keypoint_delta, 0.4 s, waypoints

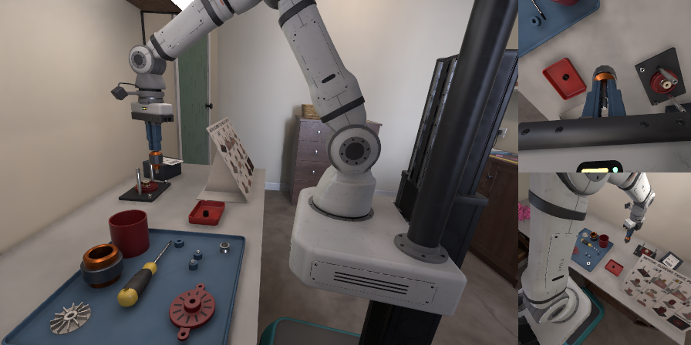R -291 163 683, 0 100 0, -90 0 43, 8. Base. Camera 1164, 2 31 95, 100 -6 0

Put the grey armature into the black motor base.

R411494632492500503506499496
